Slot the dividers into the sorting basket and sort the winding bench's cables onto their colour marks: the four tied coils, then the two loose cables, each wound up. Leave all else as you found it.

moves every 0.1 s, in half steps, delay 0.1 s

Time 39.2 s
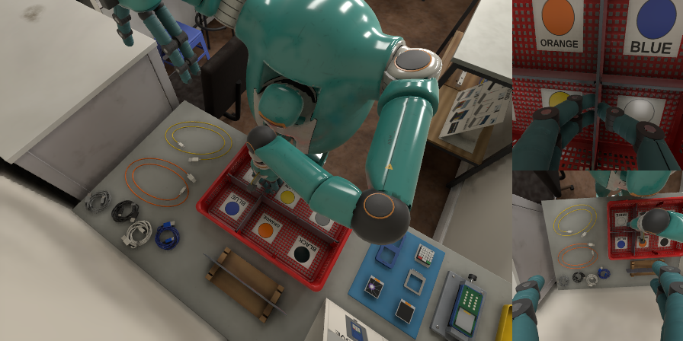C563 R457579347500600500582500442126t500425646i512574647m488574647e423556403 L507689332508599493418511557000t500506644i512493646m488493646e548608282

R501496502 L500500500
hold
Lt500471481m500527484
hold
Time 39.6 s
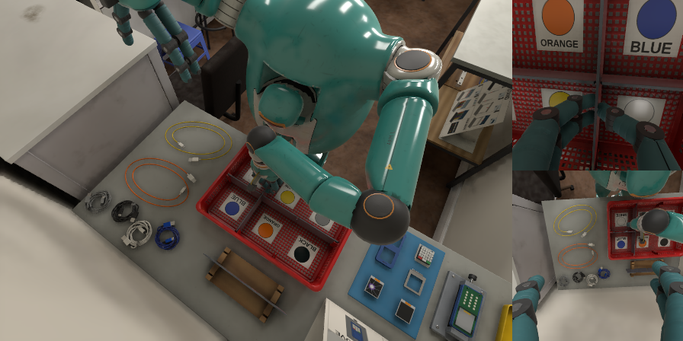C563 R457578347500600500582500442126t500425646i512574647m488574647e424556403 L507689332508599493418511557000t500506645i512493646m488493646e548608282

R501498502498500501500 L500500500
hold
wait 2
Lt500479488i500519490m500520490
Lt500494497i500506498m500506498
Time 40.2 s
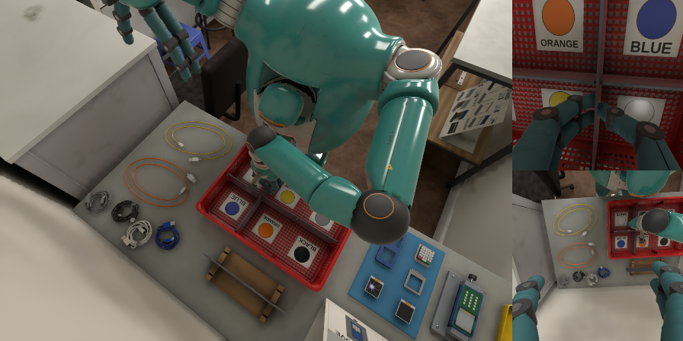C563 R457578347500600499582500442126t500425646i512574647m488574647e424556404 L507689332508599493419511557000t500506645i512493646m488493646e548608282

Lt500501500i500499500m500499500
Lt500502500i500498500m500498500
Lt500503500i500497500m500497500
Lt500504500i500496500m500495500
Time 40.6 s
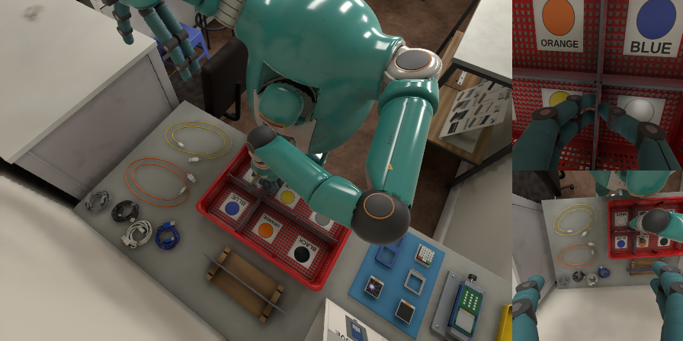C563 R457578347500600499582500442126t500425646i512574647m488574647e424556404 L507689332508599493418511557001t500509645i512491647m488491647e548608282

Lt500510500i500491500m500491500
Lt500508500i500493500m500493500
hold
hold
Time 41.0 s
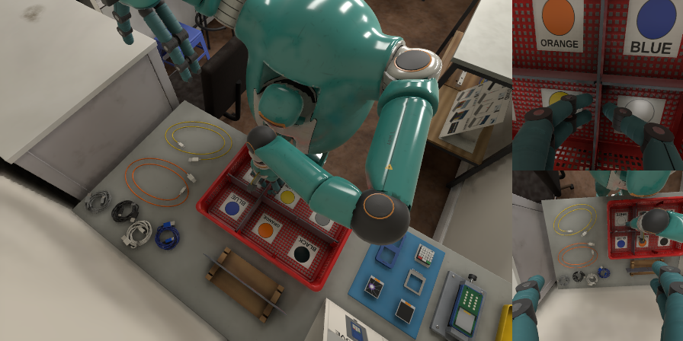C563 R457578347500600499582500442126t500425646i512574647m488574647e424556404 L507689332508599493418511557015t500517645i512485646m488484647e548608282

hold
hold
L499476498
L497450495500498500500
L494436485500490500500
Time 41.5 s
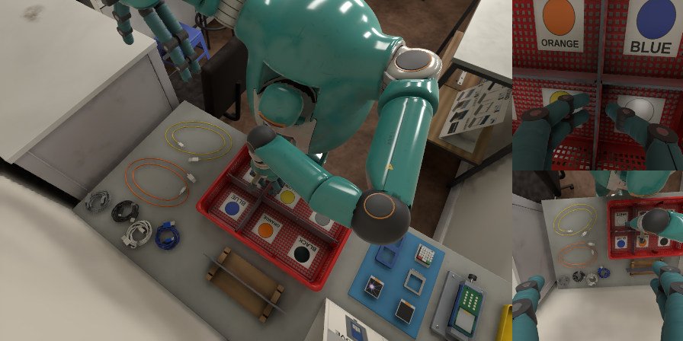C563 R457578347500600499582500442126t500425646i512574647m488574647e424556404 L507688331508599493418511557018t500518645i512483646m488483647e549607282

L491438470500478500500
L479456442500458500500
L466480421500444500500
L464492410502436499500
